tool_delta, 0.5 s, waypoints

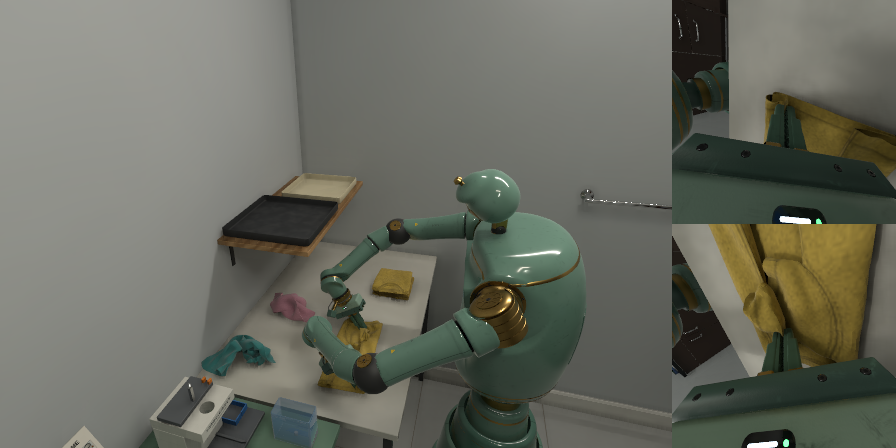R 62 984 1189, 50 85 -16, -81 52 26, 3. L 30 989 937, 54 82 -17, -78 57 25, 2. Base. Camera 1010, -1 43 90, 100 3 0

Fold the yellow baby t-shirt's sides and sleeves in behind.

R500497501500500500515 L500500500500500500501 B500500500
